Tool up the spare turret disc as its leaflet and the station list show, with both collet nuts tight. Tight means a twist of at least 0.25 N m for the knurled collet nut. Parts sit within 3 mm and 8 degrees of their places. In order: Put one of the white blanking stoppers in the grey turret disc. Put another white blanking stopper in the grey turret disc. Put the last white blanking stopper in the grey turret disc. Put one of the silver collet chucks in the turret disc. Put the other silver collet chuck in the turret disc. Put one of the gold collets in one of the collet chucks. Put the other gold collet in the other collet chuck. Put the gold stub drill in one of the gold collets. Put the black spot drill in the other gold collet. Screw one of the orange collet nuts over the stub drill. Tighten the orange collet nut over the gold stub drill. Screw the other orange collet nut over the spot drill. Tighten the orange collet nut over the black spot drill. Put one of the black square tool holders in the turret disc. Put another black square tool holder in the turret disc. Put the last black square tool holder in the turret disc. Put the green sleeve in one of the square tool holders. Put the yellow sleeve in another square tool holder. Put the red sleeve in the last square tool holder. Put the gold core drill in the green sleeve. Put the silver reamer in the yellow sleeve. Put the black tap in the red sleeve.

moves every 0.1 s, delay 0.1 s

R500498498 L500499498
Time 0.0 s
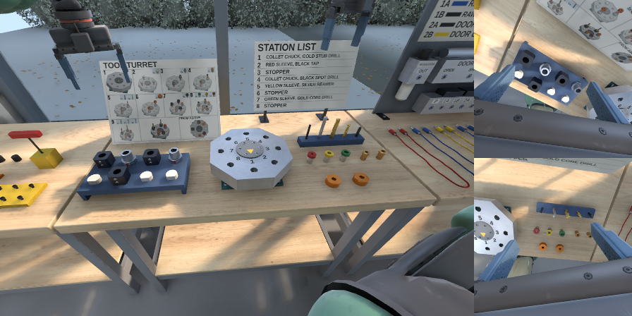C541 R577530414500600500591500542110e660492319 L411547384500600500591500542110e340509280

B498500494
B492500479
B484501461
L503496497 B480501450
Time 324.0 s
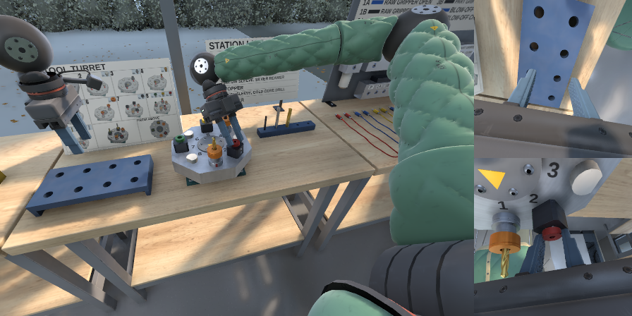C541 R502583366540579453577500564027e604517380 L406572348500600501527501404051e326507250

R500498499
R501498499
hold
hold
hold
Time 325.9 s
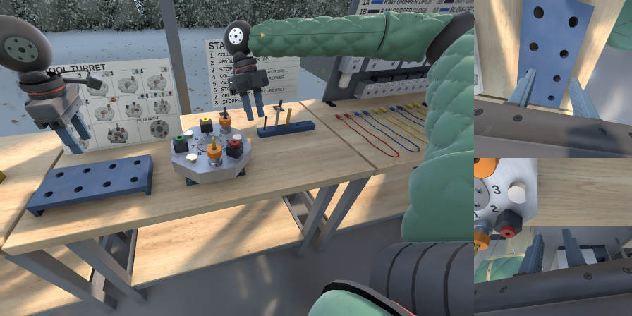C541 R518572386524590463584500554030e624518370 L406572348500600501527501404051e326507250

R538500542513507507500e532514481
R537502541513507506500e527514483
R538504543513507506500e526515483
R537506543513507506500e523515484
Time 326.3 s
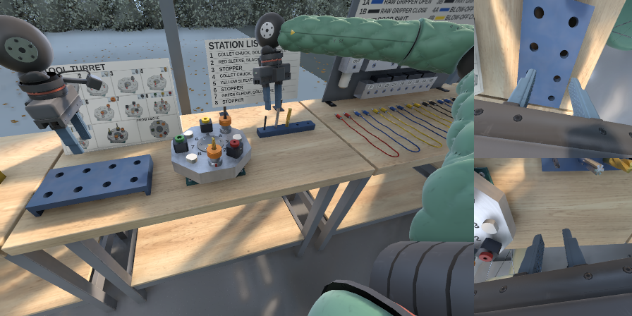C541 R534573404511597477589500546030e639523361 L406572348500600501527501404051e326507250

R537507543513507505500e521515485
R534508539512506504500e518515487
R531510535511506504500e514512489
R523511525508504503500
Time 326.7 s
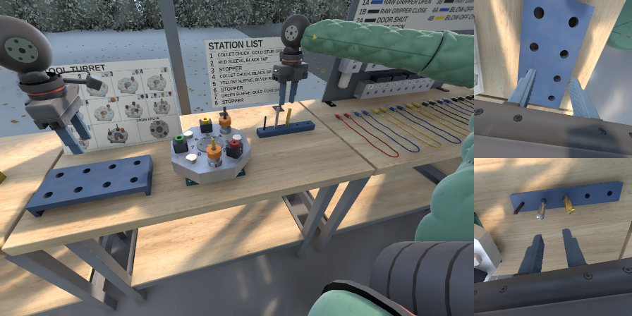C541 R548577421502600493593500537030e650530353 L406572348500600501527501404051e326507250

R514510516506503502500
R505506507
hold
hold
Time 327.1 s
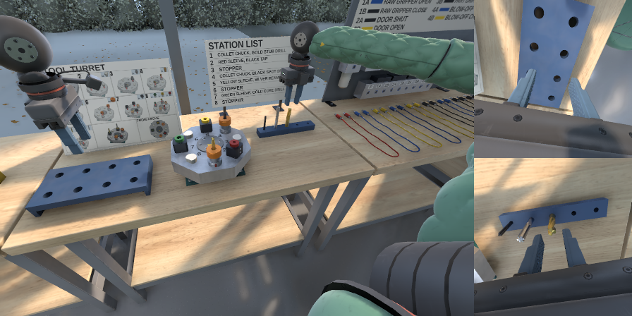C541 R554581428500600499594501533030e654533350 L405572348500600501527501404051e326507250

hold
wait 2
R499497498
R498497498
hold
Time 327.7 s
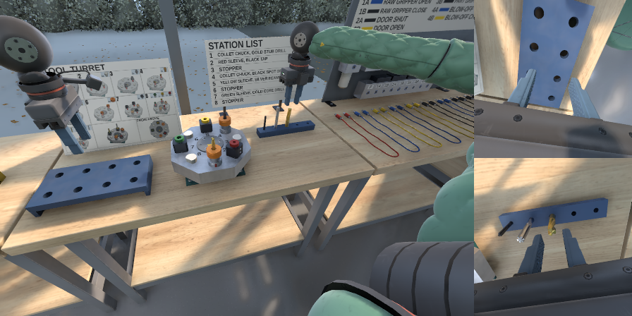C541 R554581428500600500594500534030e654533350 L405572348500600501527501404051e326507250

hold
hold
R500504498
R500512498
